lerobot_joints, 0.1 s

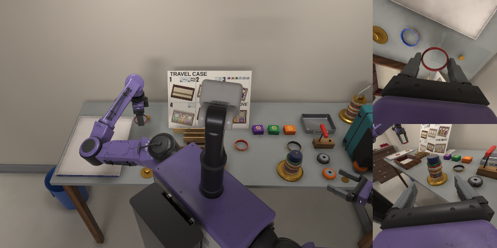R joints 82 45 73 60 152 92 -138, 583 -179 877, -8 97 -21, 100 8 0, 94. L joints 111 136 87 115 -48 -137 -1, 185 615 902, 0 1 -100, 52 85 1, 67. Torso joints 671. Base. Camera -271 -296 1858, 44 55 -71, 76 -65 -2
{"right_j1.pos": 81.9, "right_j2.pos": 44.7, "right_j3.pos": 72.9, "right_j4.pos": 59.5, "right_j5.pos": 152.0, "right_j6.pos": 91.5, "right_j7.pos": -137.9, "right_grip.pos": 100, "left_j1.pos": 111.3, "left_j2.pos": 135.7, "left_j3.pos": 86.8, "left_j4.pos": 115.5, "left_j5.pos": -48.0, "left_j6.pos": -136.5, "left_j7.pos": -1.4, "left_grip.pos": 71, "t1.pos": 670.9, "forward.pos": 0.0, "left.pos": 0.0, "turn_left.pos": 0.0}

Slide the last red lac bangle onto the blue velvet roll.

{"right_j1.pos": 81.8, "right_j2.pos": 44.7, "right_j3.pos": 72.9, "right_j4.pos": 59.5, "right_j5.pos": 152.0, "right_j6.pos": 91.6, "right_j7.pos": -138.0, "right_grip.pos": 100, "left_j1.pos": 109.4, "left_j2.pos": 129.1, "left_j3.pos": 86.3, "left_j4.pos": 120.0, "left_j5.pos": -45.0, "left_j6.pos": -134.3, "left_j7.pos": 2.1, "left_grip.pos": 69, "t1.pos": 671.0, "forward.pos": 0.1, "left.pos": -0.1, "turn_left.pos": 0.0}
